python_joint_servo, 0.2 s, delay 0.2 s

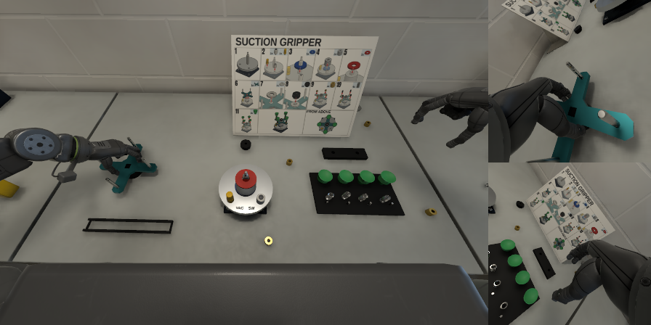R joints 93 103 -74 121 103 -70 -6, 382 -400 220, 0 0 -100, 91 42 0, 62, tips 13 2 105, 20 76 105, 5 76 105, -8 34 56, -18 33 50. L joints 59 93 -78 116 104 -40 -34, 407 353 35, 0 0 -100, -69 72 0, 52, tips 13 -6 105, 20 -70 105, 5 -71 105, -8 -34 51, -18 -34 46. Torso joints 693. Base. Head 0 57. Camera 122 0 500, 54 0 -84, 0 -100 0
right.servo_j([1.631, 1.802, -1.293, 2.109, 1.804, -1.223, -0.110])
right.gripper.move(0.062)
right.move_thumb(0.013, 0.002, 0.105)
right.move_index(0.020, 0.076, 0.105)
right.move_middle(0.005, 0.076, 0.105)
right.move_ring(-0.008, 0.034, 0.056)
right.move_little(-0.018, 0.033, 0.050)
left.servo_j([1.032, 1.624, -1.354, 2.022, 1.813, -0.696, -0.601])
left.gripper.move(0.052)
left.move_thumb(0.013, -0.006, 0.105)
left.move_index(0.020, -0.070, 0.105)
left.move_middle(0.005, -0.071, 0.105)
left.move_ring(-0.008, -0.034, 0.051)
left.move_little(-0.018, -0.034, 0.046)
torso.move(0.693)
base.move(0.000, 0.000, 0.000)
head.move(0.001, 0.999)

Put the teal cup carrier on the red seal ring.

right.servo_j([1.631, 1.804, -1.293, 2.110, 1.805, -1.223, -0.111])
right.move_thumb(0.013, 0.001, 0.105)
left.servo_j([1.073, 1.666, -1.263, 2.216, 1.583, -0.751, -0.141])
left.gripper.move(0.037)
left.move_thumb(0.014, -0.024, 0.104)
left.move_index(0.019, -0.059, 0.104)
left.move_middle(0.005, -0.063, 0.104)
left.move_ring(-0.008, -0.034, 0.049)
left.move_little(-0.018, -0.034, 0.044)
